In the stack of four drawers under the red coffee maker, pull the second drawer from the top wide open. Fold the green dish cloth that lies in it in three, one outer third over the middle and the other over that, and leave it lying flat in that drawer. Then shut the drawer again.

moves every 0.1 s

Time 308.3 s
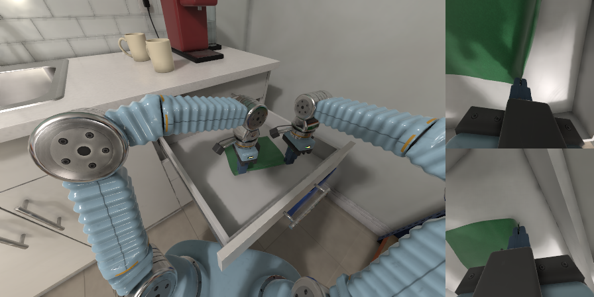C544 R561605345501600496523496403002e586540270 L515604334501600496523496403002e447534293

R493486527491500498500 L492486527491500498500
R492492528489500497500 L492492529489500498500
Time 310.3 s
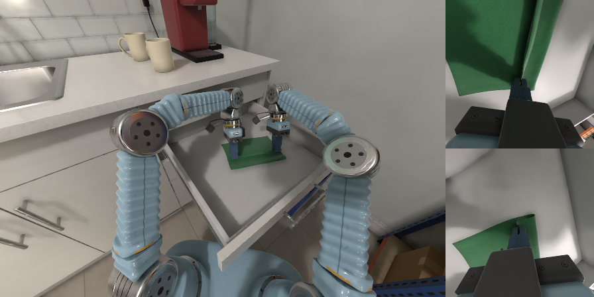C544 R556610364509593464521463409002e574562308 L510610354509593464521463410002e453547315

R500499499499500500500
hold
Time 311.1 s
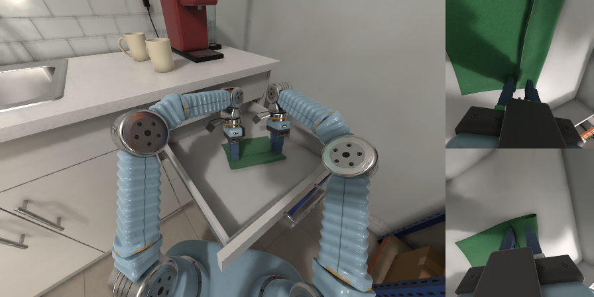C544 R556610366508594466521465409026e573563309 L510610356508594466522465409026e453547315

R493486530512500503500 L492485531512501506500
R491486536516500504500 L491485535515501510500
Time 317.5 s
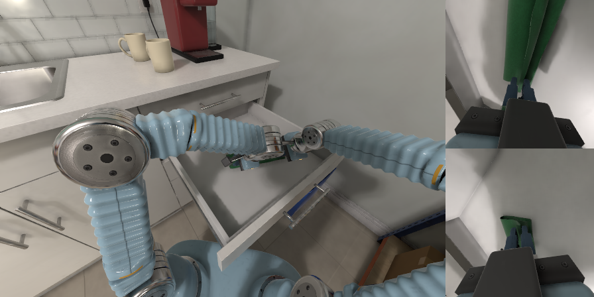C544 R557610360487585552520553418018e585535256 L511609349474584547521553418020e457533291

L499498499
R501494494496500499505 L500494494497500499506
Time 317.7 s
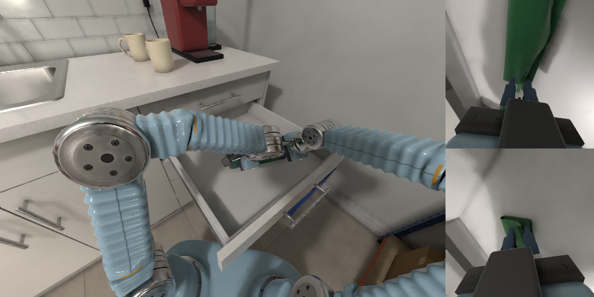C544 R558610360487585552520553418020e585535256 L511609349474584547521553418020e457533291

R503486486490500497500 L503486486491500498500
R503479483485500496500 L504480483485500496500
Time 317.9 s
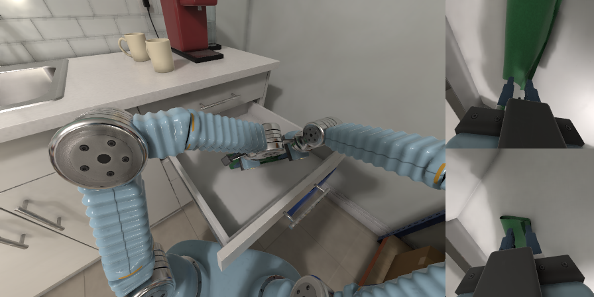C544 R558608358488587547521549415025e584535255 L512607347475586543521549415026e456533290

R501478487482500495500 L502478488482500495500
R500480494480500495500e511511531 L500479494481500495500
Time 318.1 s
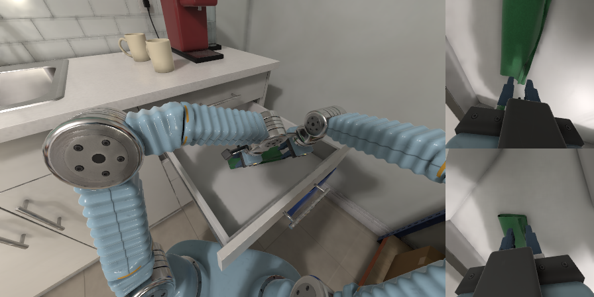C544 R559604355491592537522538410025e584536257 L513603344477592533522538410026e455533291

R500480497480500495500e511515539 L500479497480500495500
R501480497480500495500 L500479497480500495500
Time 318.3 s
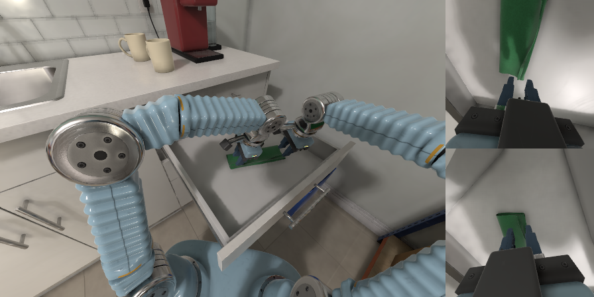C544 R559600354494597525523526406025e587538264 L513600343480596521523525406026e455534292

R500479497480500495500 L500480498481500495500
R500482498483500495500 L500482498484500496500
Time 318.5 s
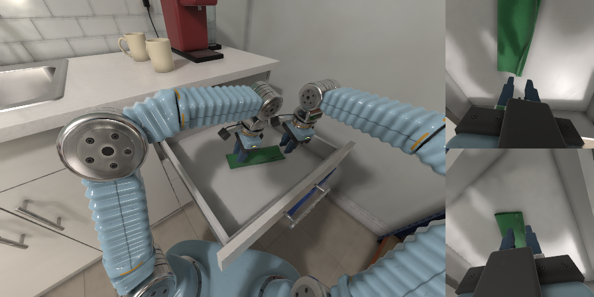C544 R559596354496599513524513404025e587541271 L513596343483598509524513404026e455535295

R500487499487500496500 L500487498488500497500
R500492498492500497500 L499491498493500498500
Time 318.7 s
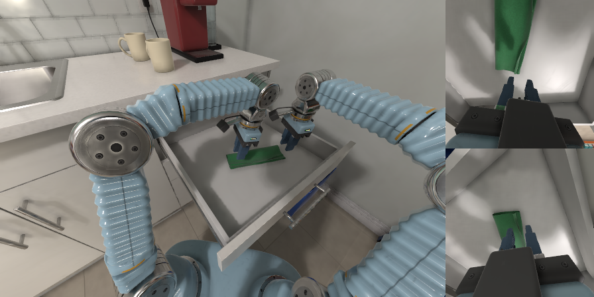C544 R559594354499600503524504403025e586543277 L513593343486599500524503403026e455536297

hold
hold
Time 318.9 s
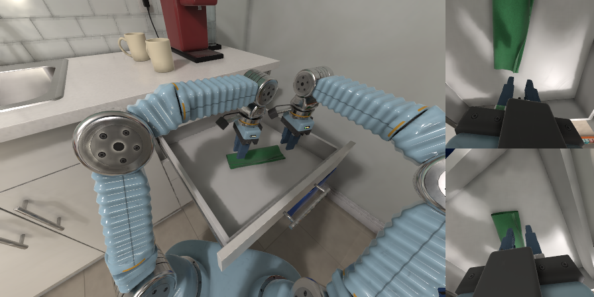C544 R559593353500600500524500403025e586543279 L513592342487599497524500403026e455536297

L500499500
R499498500
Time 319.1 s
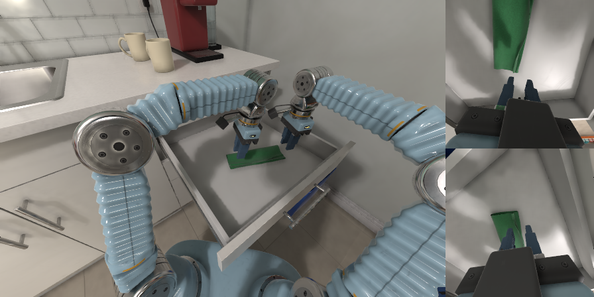C544 R559593353500600500524500403025e586543279 L513592342487599497524500403026e456536297

hold
R499495499 L497497497
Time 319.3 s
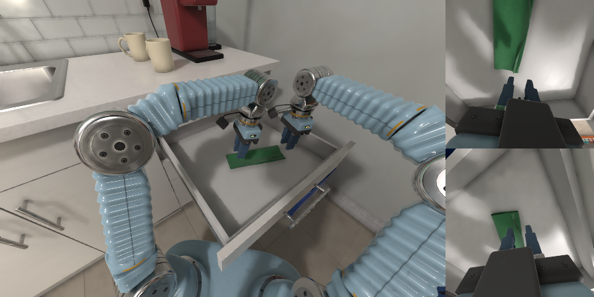C544 R559593354500600500524500403025e586544279 L513592343486599497524500403026e456536298

R501479496501499501500 L484490486
R502462489502498502503 L470482473
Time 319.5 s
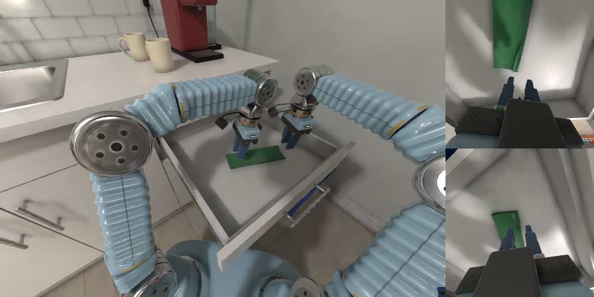C544 R559591353500600500524500403025e585543278 L511591341486599497524500403026e454535296

R506461474506496505500 L460476464
R510474459508494508500 L459475463
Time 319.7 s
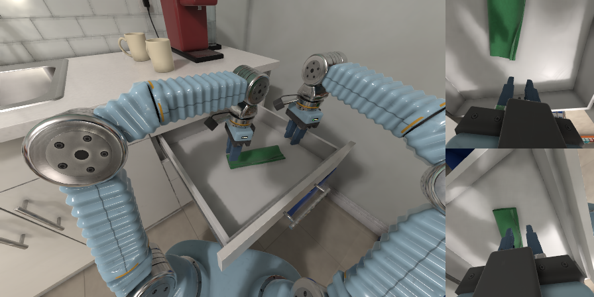C544 R560582350497600503527504404028e585541273 L504587335487599498524501403026e447533289

R514488449510493510500 L460475463
R513494447511493510503 L462477466
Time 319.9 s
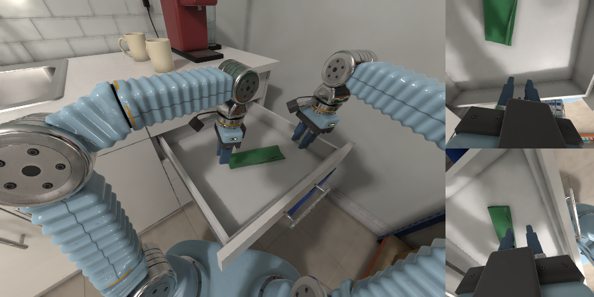C544 R562580340491599509531512406028e584535258 L496583328487599498524501403026e439531282

R513497447511493510500 L470482473
R513497447510492510500 L479487481
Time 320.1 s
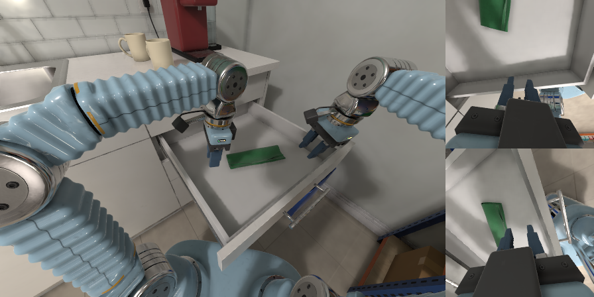C544 R565580331484597517534521408031e576531241 L490579323487599498524501403026e434531277

R514497446510492511500 L489492490499500501500
R513498447511492511500
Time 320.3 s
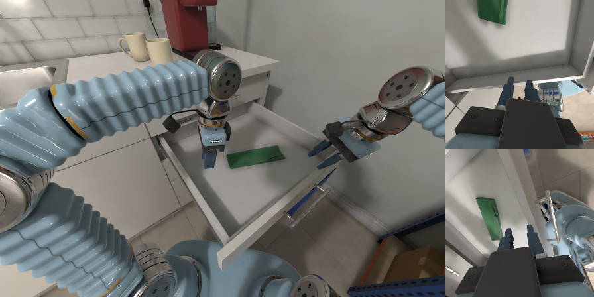C544 R568579320476595522537530412031e566530229 L487578320487599497524501403026e432531274

R512506450513490513500
R510517455515488515503
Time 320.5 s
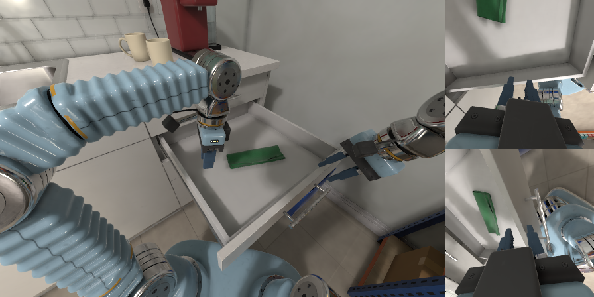C544 R570580311467590529539541417031e560532219 L487578320486599497524500403026e432531275

R506531469517487517500
R502542482518486518500
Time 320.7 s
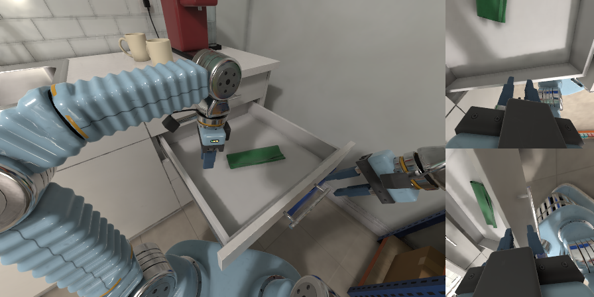C544 R571585304455582536540554426031e559534213 L487578320486599497524500403026e432531275

R498547493517486517500
R495546498515488515500
